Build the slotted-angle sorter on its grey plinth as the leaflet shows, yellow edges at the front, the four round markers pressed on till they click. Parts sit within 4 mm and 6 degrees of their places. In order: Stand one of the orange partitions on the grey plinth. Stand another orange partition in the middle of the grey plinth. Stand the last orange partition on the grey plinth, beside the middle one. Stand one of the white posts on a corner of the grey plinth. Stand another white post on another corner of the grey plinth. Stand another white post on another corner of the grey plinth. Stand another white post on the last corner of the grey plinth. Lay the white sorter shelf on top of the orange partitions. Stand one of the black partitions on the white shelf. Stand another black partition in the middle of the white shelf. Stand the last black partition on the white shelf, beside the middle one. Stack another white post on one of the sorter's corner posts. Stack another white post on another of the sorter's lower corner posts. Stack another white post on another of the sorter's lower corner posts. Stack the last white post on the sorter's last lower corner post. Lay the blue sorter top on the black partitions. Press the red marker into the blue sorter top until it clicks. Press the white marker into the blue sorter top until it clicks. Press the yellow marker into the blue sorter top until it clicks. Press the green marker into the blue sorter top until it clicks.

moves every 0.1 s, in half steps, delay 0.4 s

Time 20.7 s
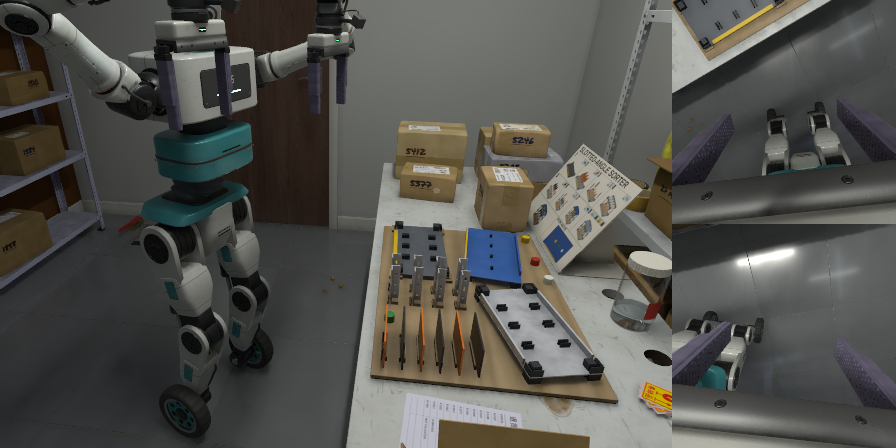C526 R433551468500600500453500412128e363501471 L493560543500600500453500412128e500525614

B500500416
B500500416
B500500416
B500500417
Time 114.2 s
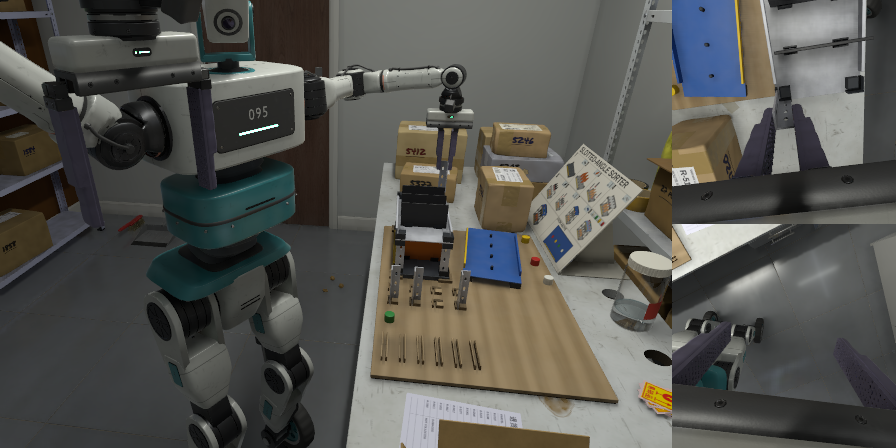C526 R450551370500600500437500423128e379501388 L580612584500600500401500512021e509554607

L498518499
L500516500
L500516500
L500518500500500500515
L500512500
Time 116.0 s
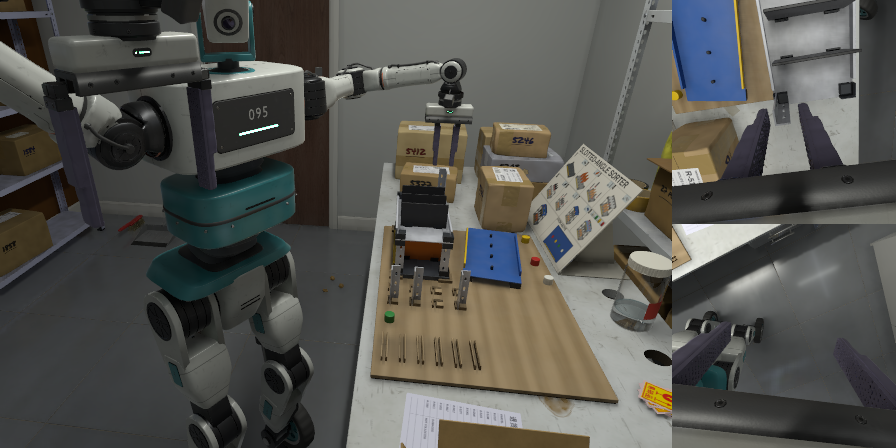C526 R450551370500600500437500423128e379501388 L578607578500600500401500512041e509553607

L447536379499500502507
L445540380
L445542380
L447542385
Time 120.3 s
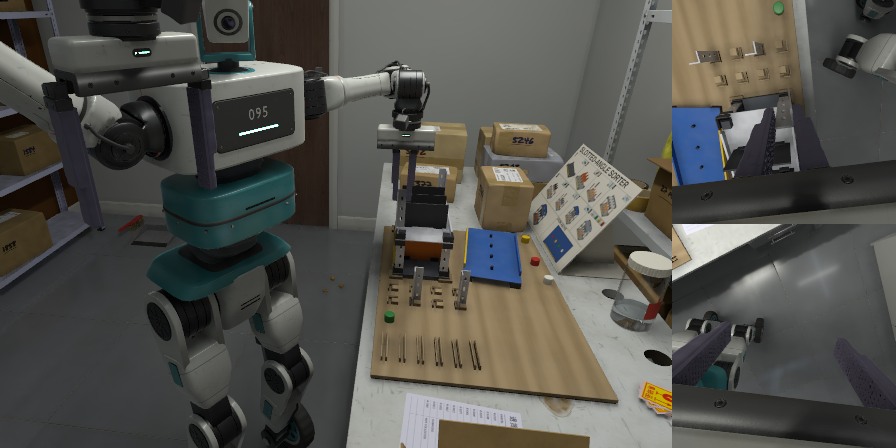C526 R450551370500600500437500423128e379501388 L540605512500600498401501512021e538549588

L517490628e386474541
Re501500498 L515494624e391452530
L516502616e401444517
L517510609e418438505
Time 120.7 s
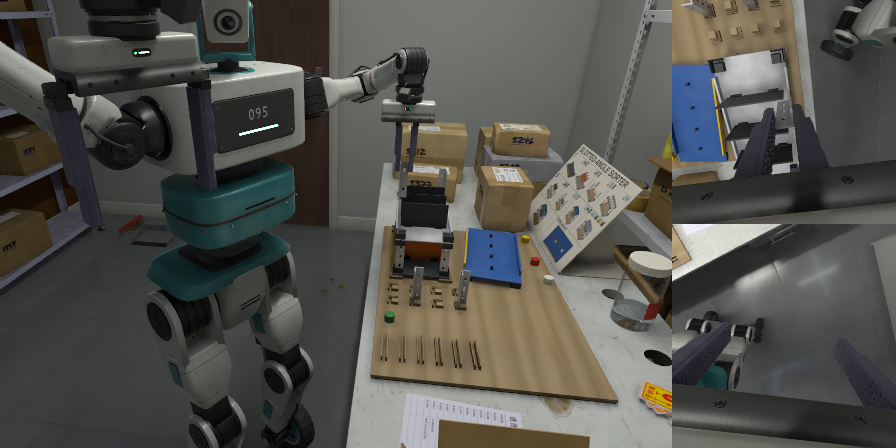C526 R450551370500600500437500423128e379501388 L543597536500600498401500512021e514556605

L516524598e439450499
L513534585e457478499
L510548567e474500500
L508556548e480510502
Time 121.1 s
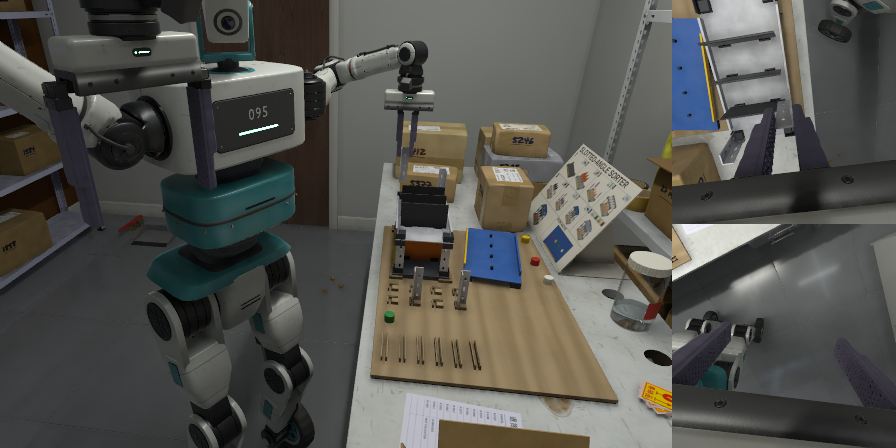C526 R450551370500600500437500423128e379501388 L547596563499600498401500512021e491548611

L504552527
L501542511
L500522503
hold
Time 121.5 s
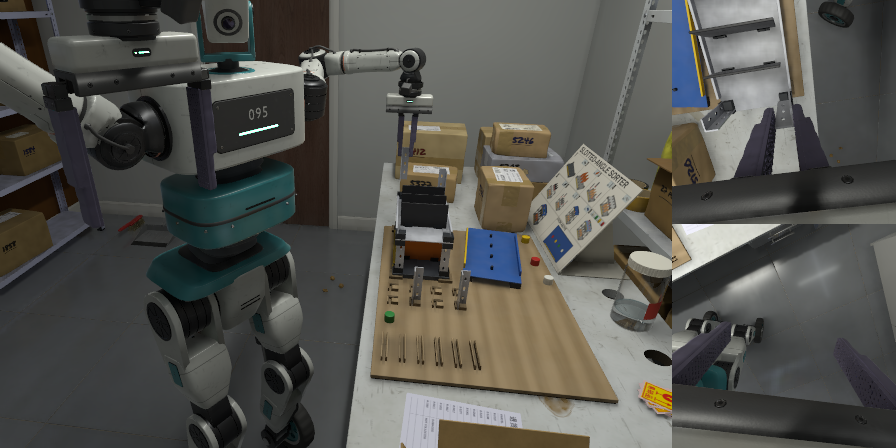C526 R450551370500600500437500423128e379501388 L550602582500600499401500512021e481542612

L498500499
hold
L500502500
L500510500
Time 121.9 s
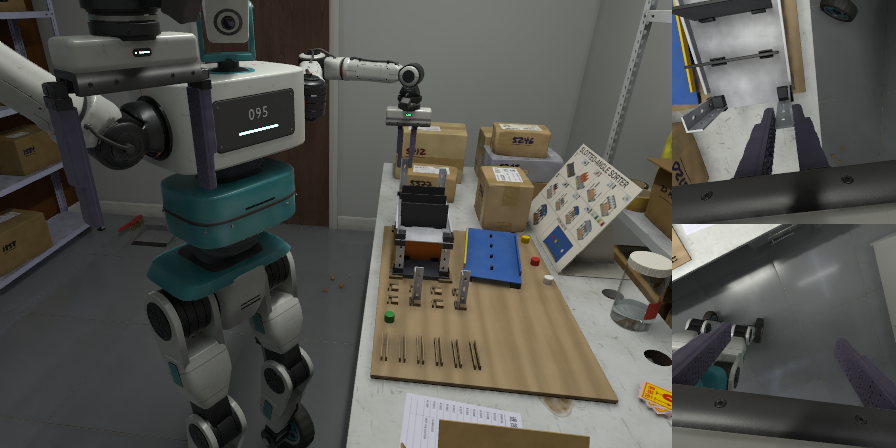C526 R450551370500600500437500423128e379501388 L551612587500600499401500512021e480543612

L498518499
L498518499
L499516502
L500516500
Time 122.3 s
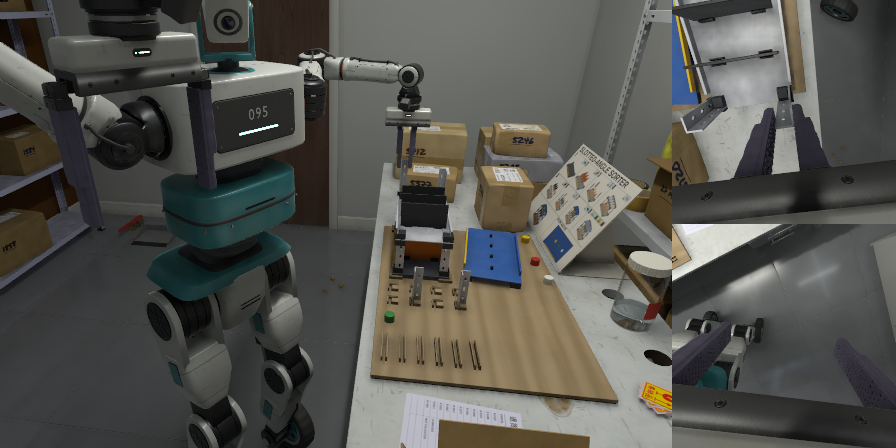C526 R450551370500600500437500423128e379501388 L551612587500600499401500512021e480543612

L500518500500500500515
hold
hold
hold
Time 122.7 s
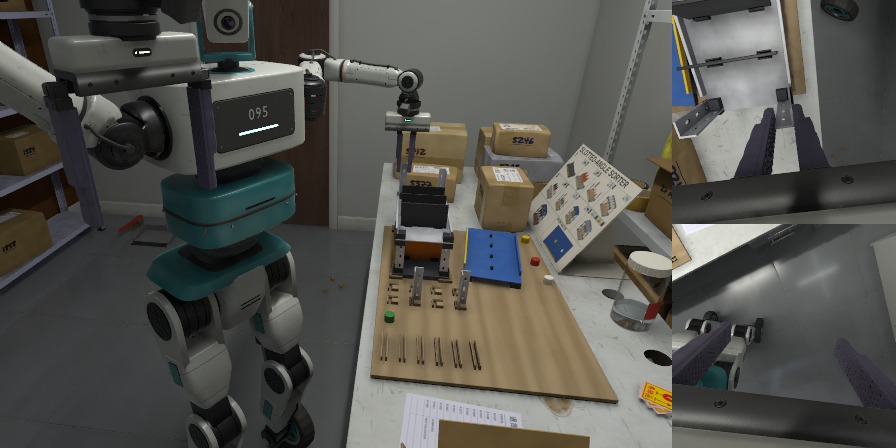C526 R450551370500600500437500423128e379501388 L551616587500600499401500512021e480544612

hold
hold
hold
hold
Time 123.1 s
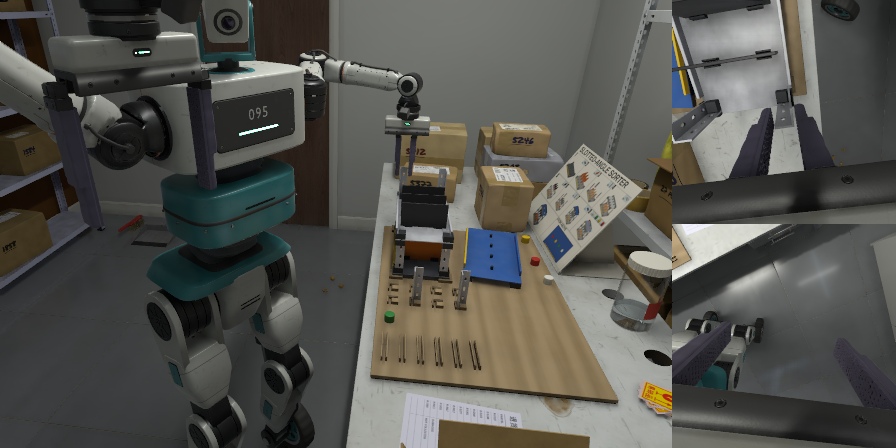C526 R450551370500600500437500423128e379501388 L551619587500600499401500512036e480544612

L500480500
L500460497500500500505
L500456484e506498499
L500462462e518502500
L502476424500500500497e537502499
L500490392
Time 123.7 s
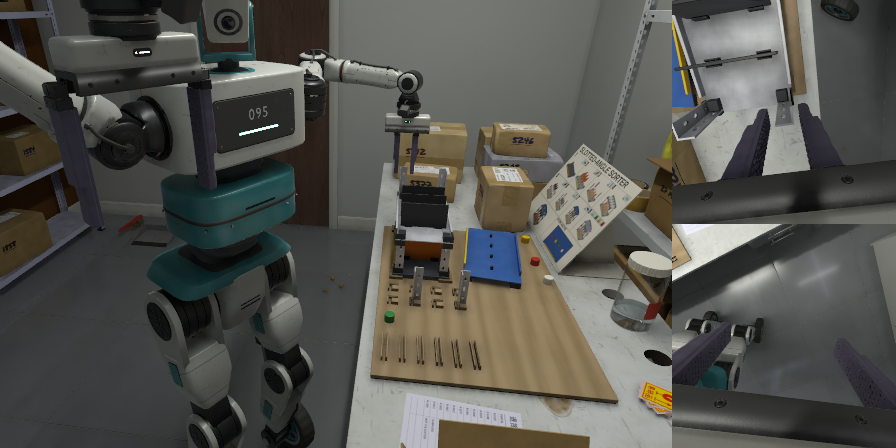C526 R450551370500600500437500423128e379501388 L551616587500600499401500512036e480543612

L500504373
L501512369
L501520369
L499524368
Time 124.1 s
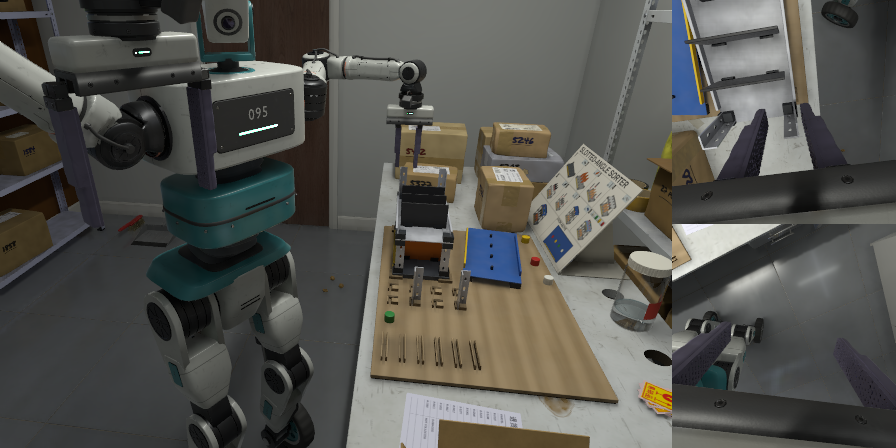C526 R450551370500600500437500423128e379501388 L551609578500600500401500512041e483543612

L501526369
L501526372
L502530378500500500500
L501532382
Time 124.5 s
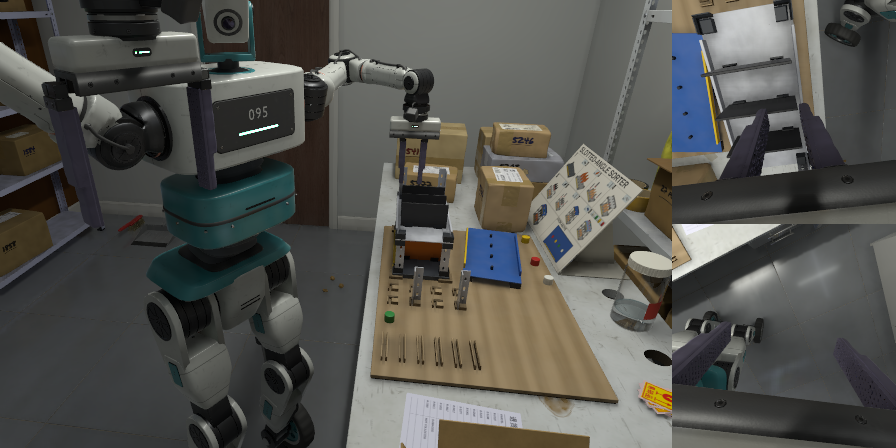C526 R450551370500600500437500423128e379501388 L550612547500600500401500512038e503543609

L500534389
L499536396e575528411
L501540408e558526416
L501542416
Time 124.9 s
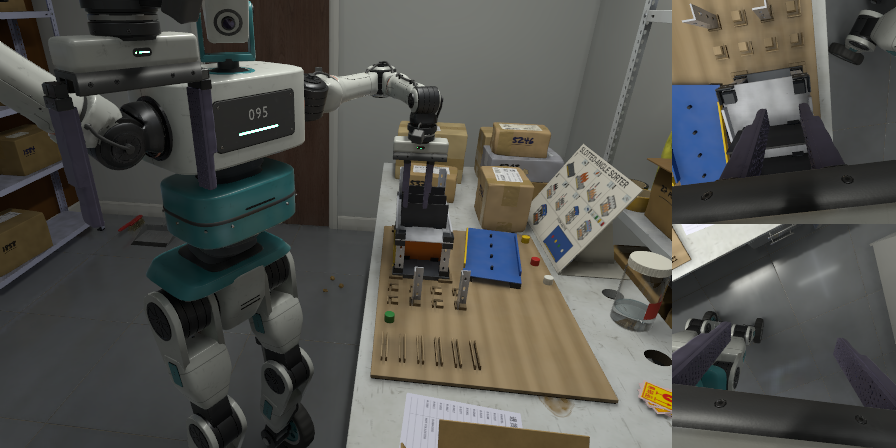C526 R450551370500600500437500423128e379501388 L550618519500600501401500512038e530550595

L500550430
L501554444
L501550464
L501540483
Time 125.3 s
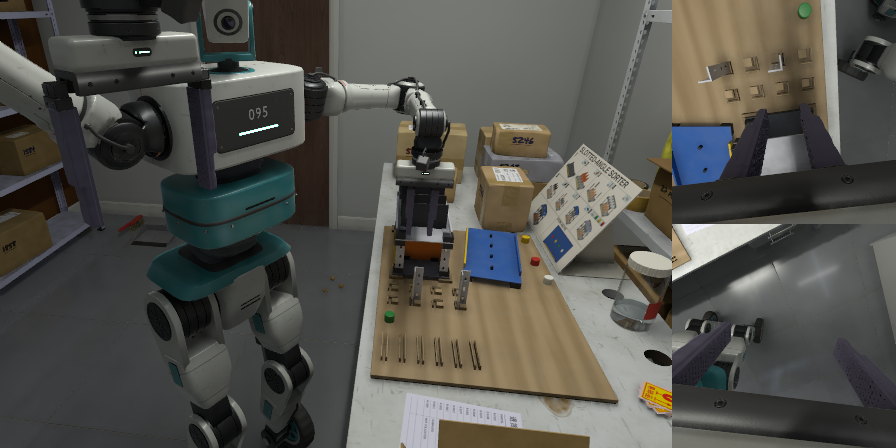C526 R450551370500600500437500423128e379501388 L550625500500600501401500512038e547557574

L501522496
L500506500
hold
hold
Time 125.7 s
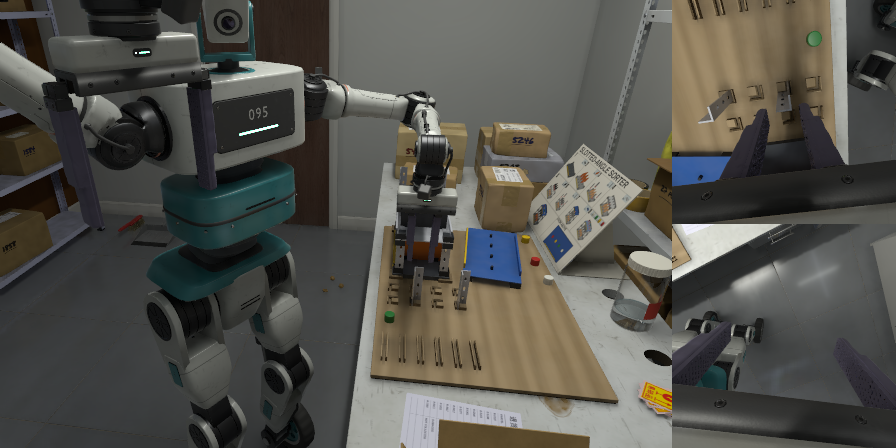C526 R450551370500600500437500423128e379501388 L550637487500600501401500512038e553564562

L500518500
L500538500
L500542500
L500536500498500499462
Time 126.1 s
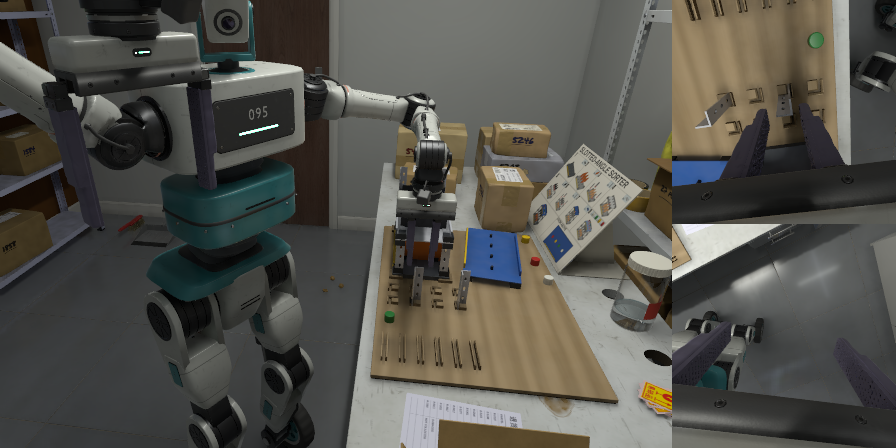C526 R450551370500600500437500423128e379501388 L550639487500600500401500512038e553565562

L497522500
hold
hold
hold
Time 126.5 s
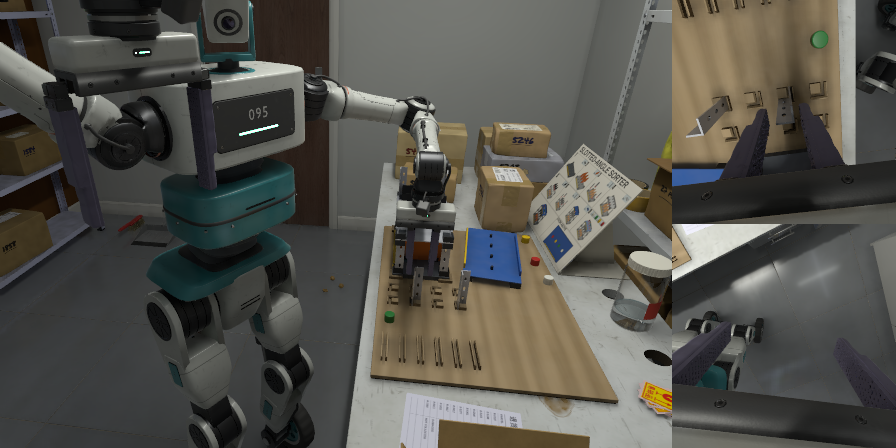C526 R450551370500600500437500423128e379501388 L550645487500600500401500512038e552567561

hold
hold
hold
L500480500
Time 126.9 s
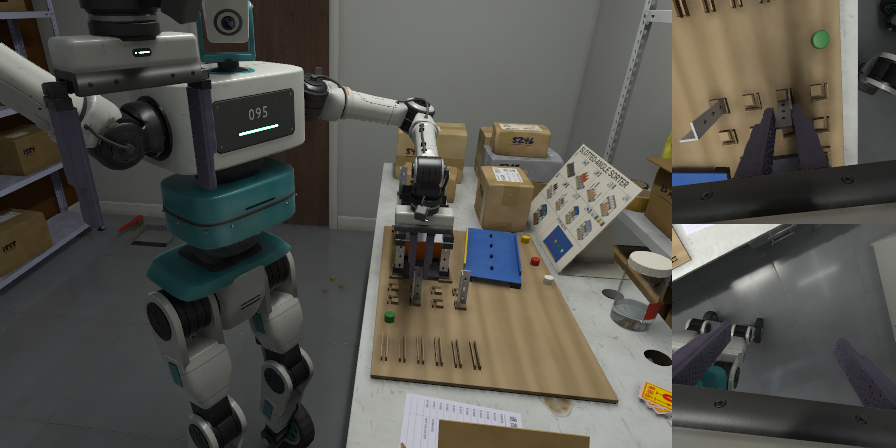C526 R450551370500600500437500423128e379501388 L550648487501600500401501512021e552568561

L500456500500498500500
L499426507500490500500
L497406516500478500500
L492402529502460501500e494458529
L487412541502444501500
L487430551500430503500
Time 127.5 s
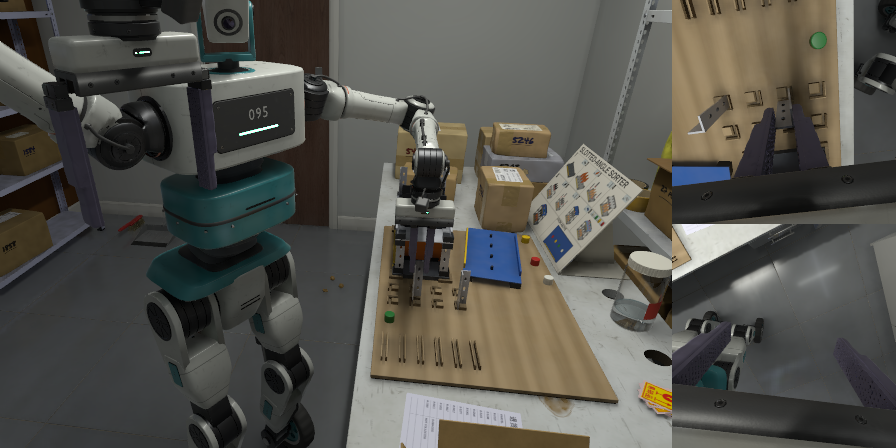C526 R450551370500600500437500423128e379501388 L550643487501600500401501512021e552567562

L484448557500420503500
L485462560502418501500
L483472561502418501500
L483476561500416500500
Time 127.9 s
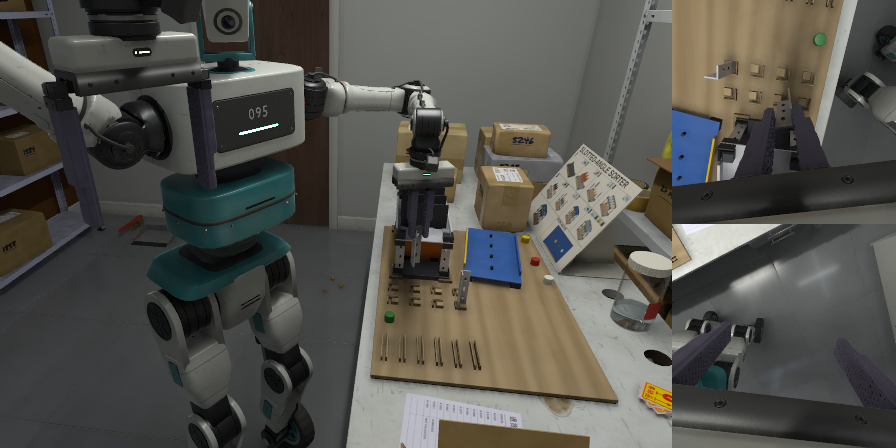C526 R450551370500600500437500423128e379501388 L548623493501600499401501484021e551558568

L483480559500418500500
L485486553502426501500
L487492544500438503500
L492502529502456501500
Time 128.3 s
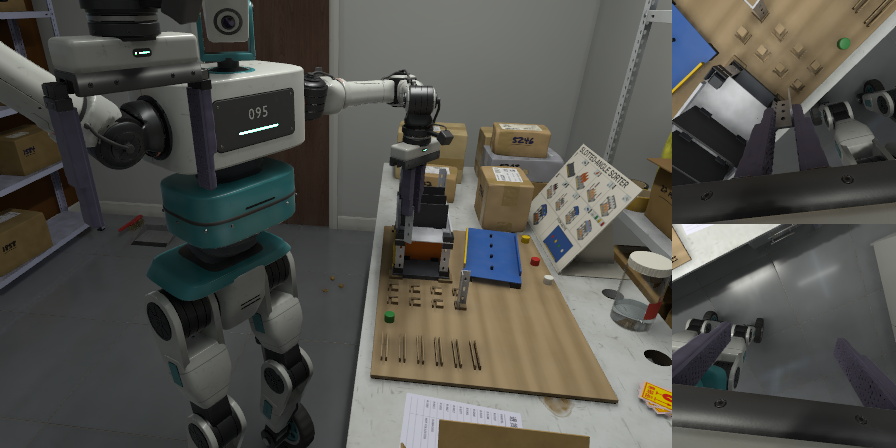C526 R450551370500600500437500423128e379501388 L545614506500600500428500430021e543554581

L495508519500474500500
L498508509500490500500
hold
hold
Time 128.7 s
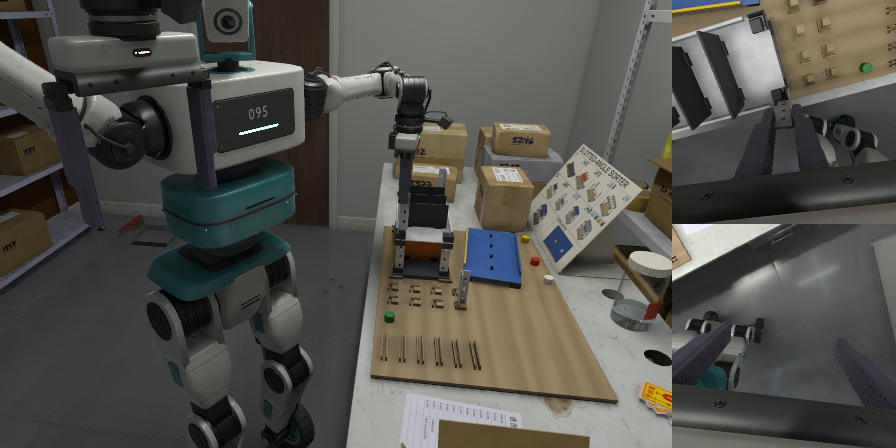C526 R450551370500600500437500423128e379501388 L542611518500600499480500402021e533550592

L500498500500500500500
L500500500
L500510500
L501520498499500502500
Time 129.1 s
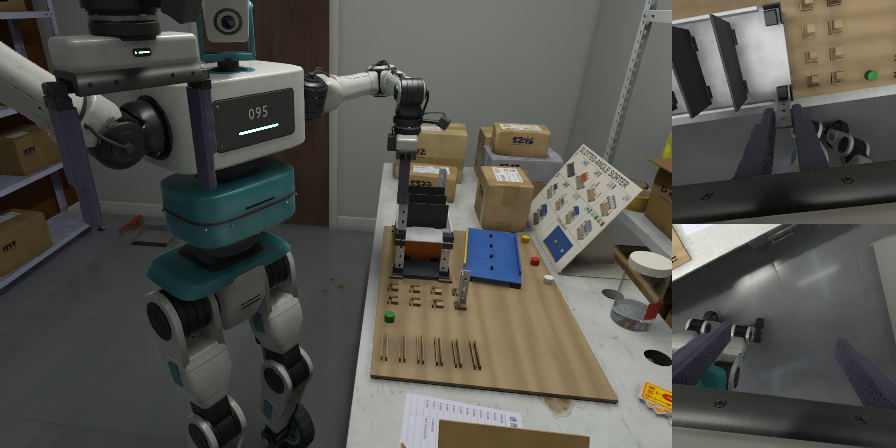C526 R450551370500600500437500423128e379501388 L541612520500600500488500401021e531549594

L501520498
L500518500
L500516500
L500518500500502500515
hold
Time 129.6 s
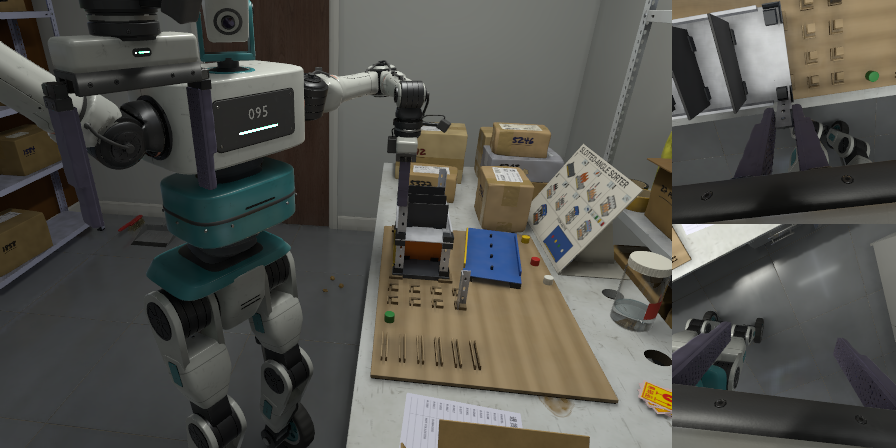C526 R450551370500600500437500423128e379501388 L542614520500600499488499401021e531549594

L500504500
hold
hold
hold
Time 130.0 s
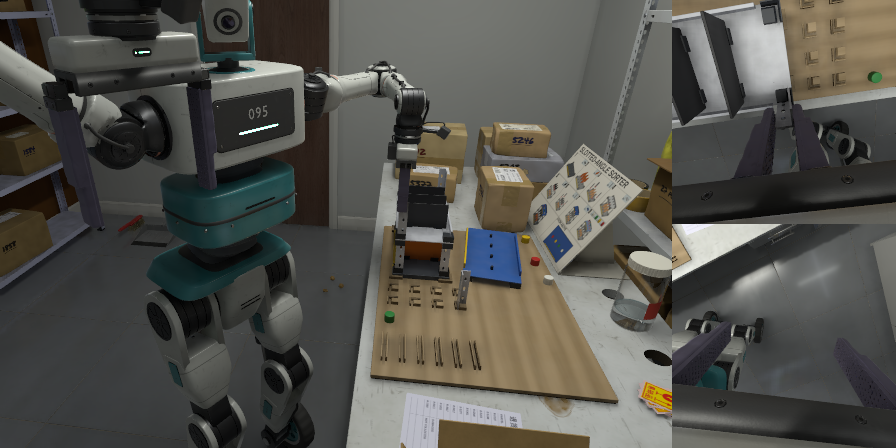C526 R450551370500600500437500423128e379501388 L542618520500600499487499401021e530549594

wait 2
L500480500
L501460498500500500505
L509452492
L519458480
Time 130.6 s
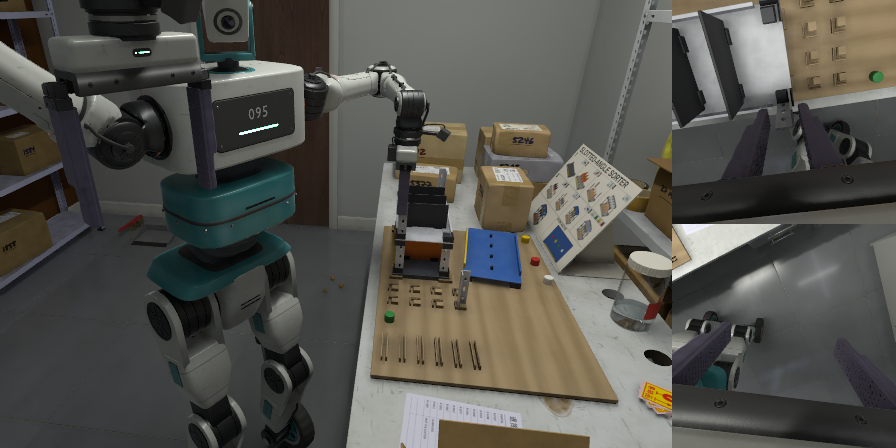C526 R450551370500600500437500423128e379501388 L542619520499600499487499401036e530549594

L543478457500498500497
L563500435
L575524421e570520420
L580540415501500498500
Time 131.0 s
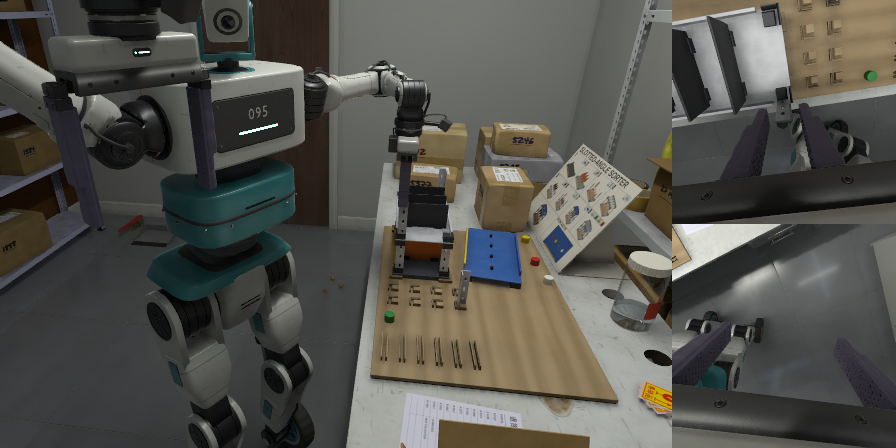C526 R450551370500600500437500423128e379501388 L542612519500600499487499401041e531549594

L580548418
L572554425
L564560434
L554564446
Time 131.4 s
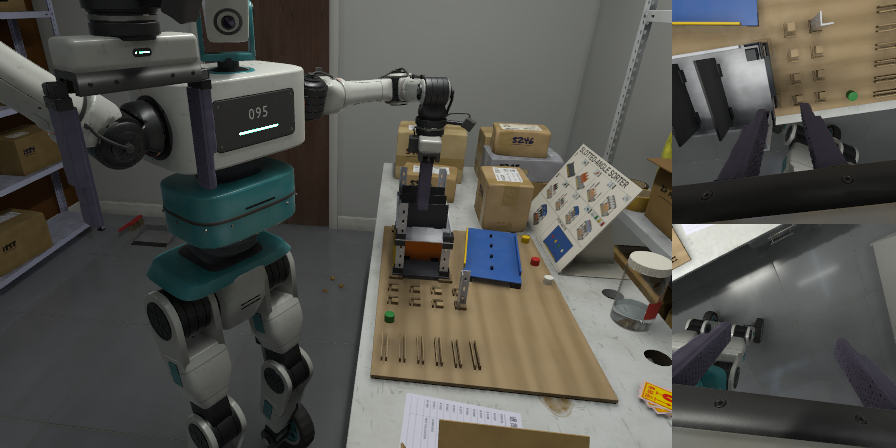C526 R450551370500600500437500423128e379501388 L554611506499600499488499401038e544553580

L540568460500500497500
L527568473
L515556484
L508542494
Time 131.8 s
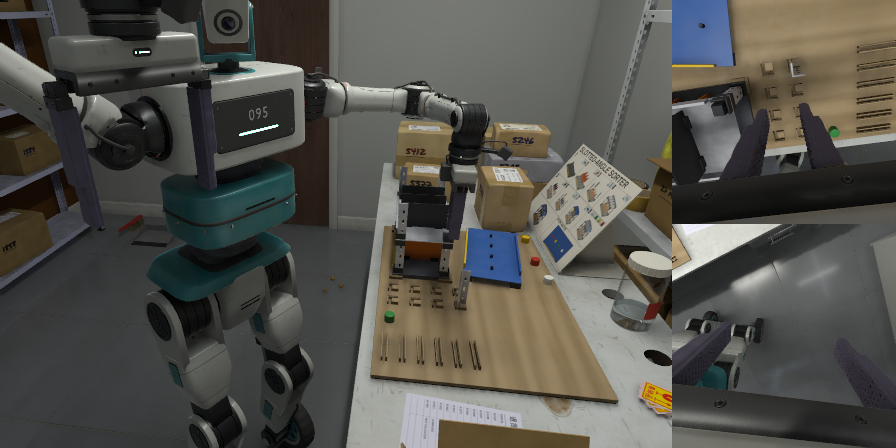C526 R450551370500600500437500423128e379501388 L570622489499600500488500401038e553559562

L503522500
L502508501
hold
hold
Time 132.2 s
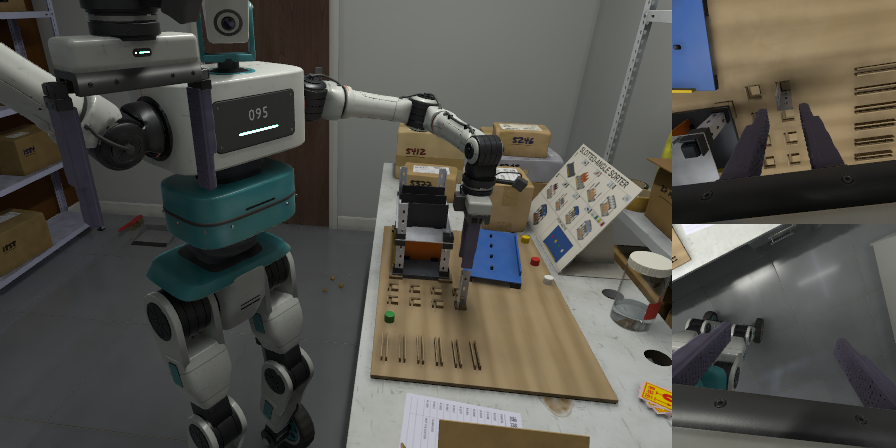C526 R450551370500600500437500423128e379501388 L576636483499600501488501401038e555565554

L500518500
L500538500
L499544502
L500536500498500499462
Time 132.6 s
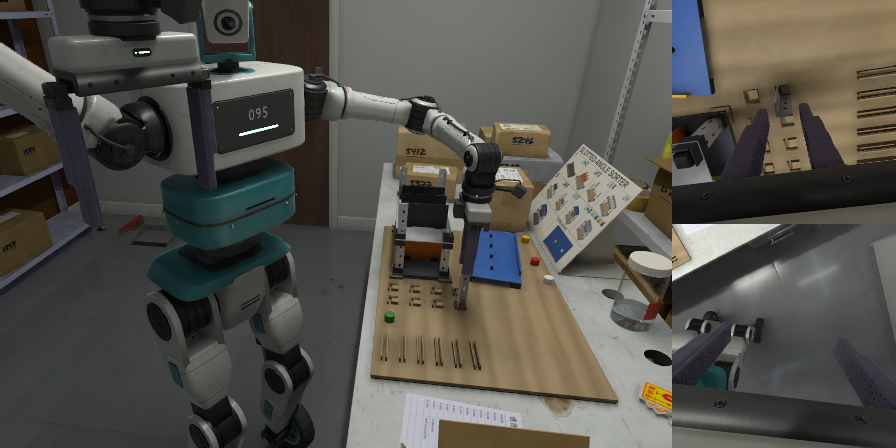C526 R450551370500600500437500423128e379501388 L576639483500600500488500401038e555566554

L500522500
hold
hold
hold
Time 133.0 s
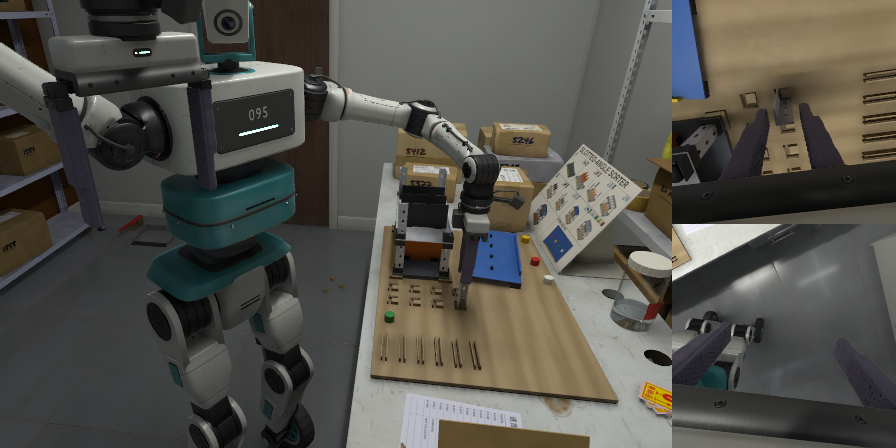C526 R450551370500600500437500423128e379501388 L576646483500600500488500401038e554568554

hold
L500480500
L499458502500502500500e503478505
L499436504500514500500
L500422510500528500500
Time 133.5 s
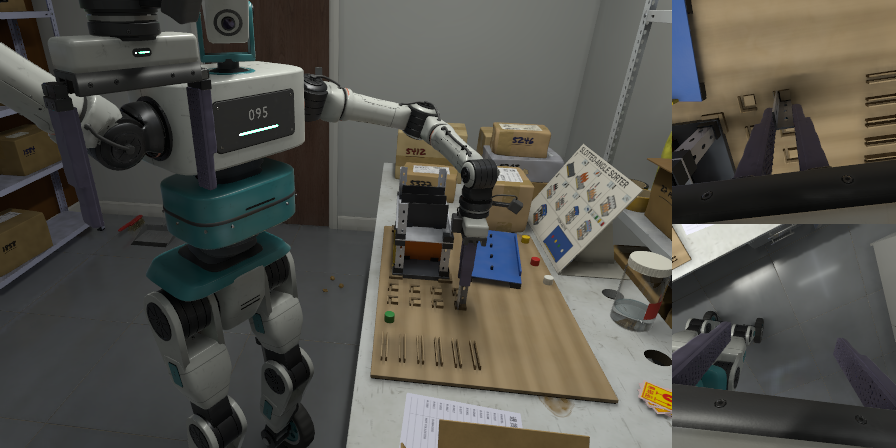C526 R450551370500600500437500423128e379501388 L576648483500600500488500401021e554569554

L499420517500546500500
L497428523502562501500
L497440526502574501500
L497454529502580501500
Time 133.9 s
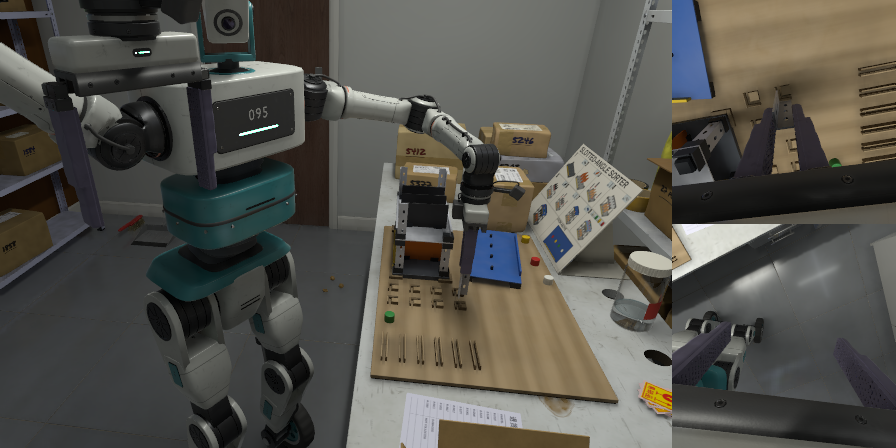C526 R450551370500600500437500423128e379501388 L576638483501600499481500402021e555565555

L496464530500580500500
L496470530500580500500
L497476529500582500500e491484524
L497482529500582500500e490482525
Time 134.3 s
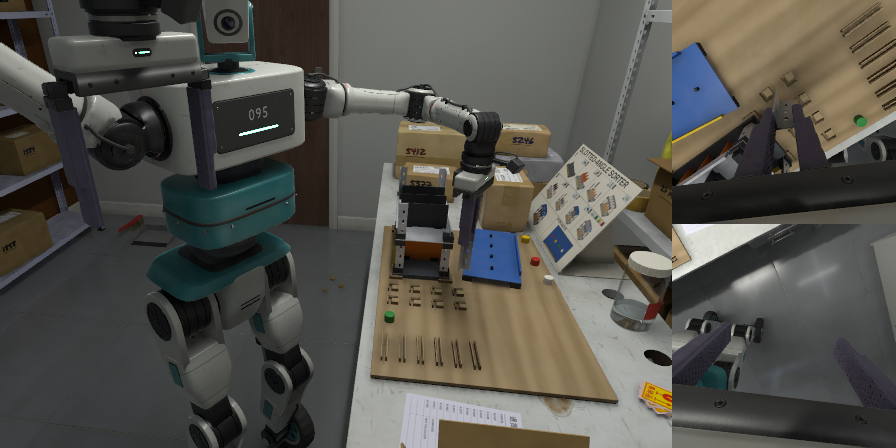C526 R450551370500600500437500423128e379501388 L576623489500600499437500422021e554560560

L497484529500582500500
L497486532503582500500
L496488530501580498500
L497488529500580500500
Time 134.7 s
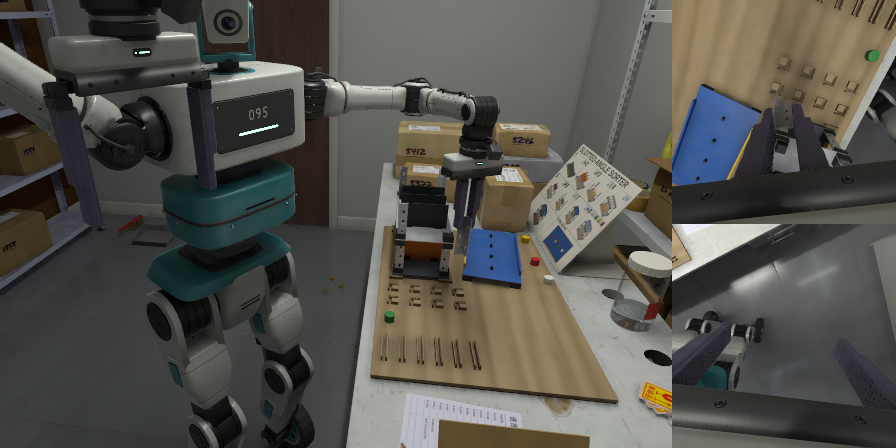C526 R450551370500600500437500423128e379501388 L575617494500600499406500465021e552557566

L496488530500582500500
L497490529500582500500
L499490530500582500500
L496490530500582500500
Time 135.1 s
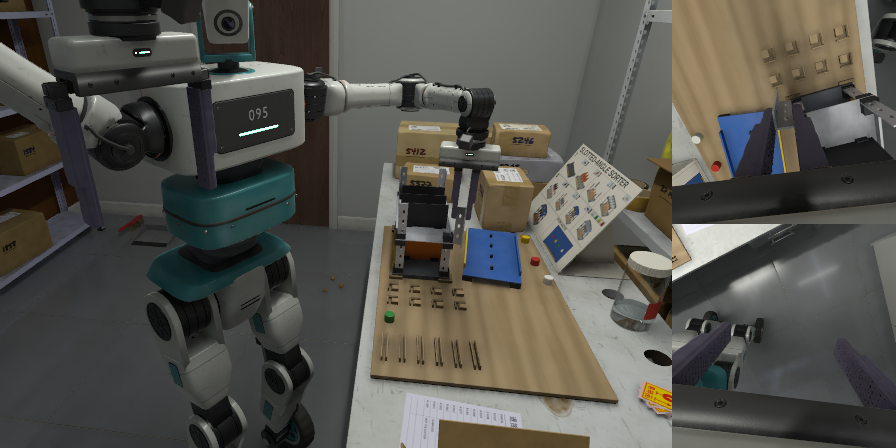C526 R450551370500600500437500423128e379501388 L574614502500600500406500533021e549555572

L496492530500582500500
L497494529500580500500
L497496526500572500500
L498500522501560498500
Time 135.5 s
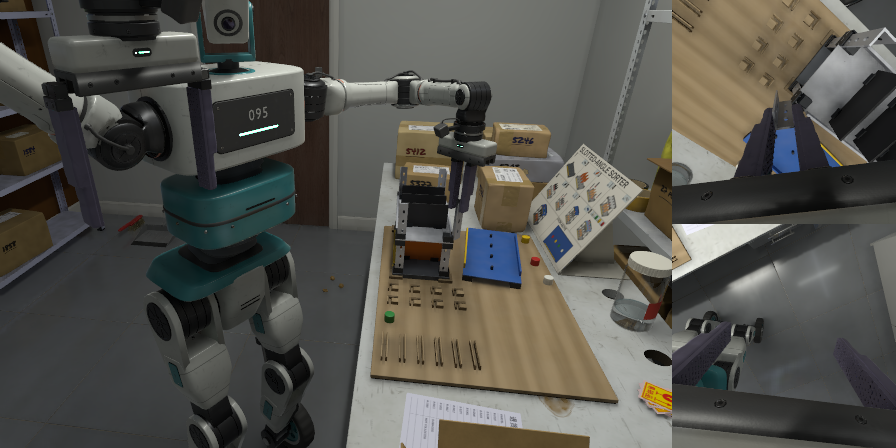C526 R450551370500600500437500423128e379501388 L574612508500600500442500582021e546554577

L499504514501542498500
L501508508500526500500
hold
L499502502
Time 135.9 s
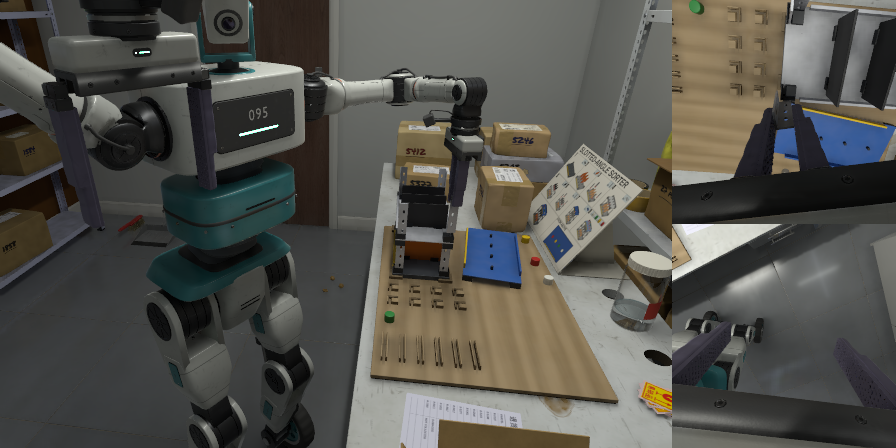C526 R450551370500600500437500423128e379501388 L573611514500600500495500600021e543553582

L499500502500500500500
hold
L500500500
L500502500
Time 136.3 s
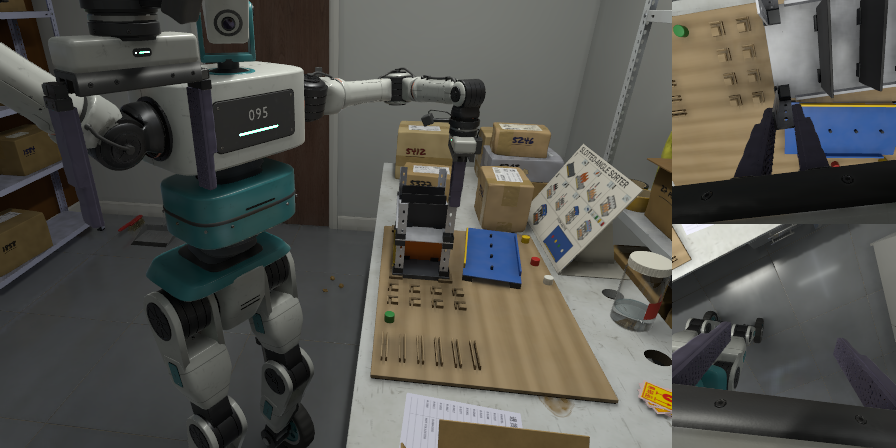C526 R450551370500600500437500423128e379501388 L573612516500600500511500599021e541553584

L498510499
L497518500
L499520502
L500518500
L500518500
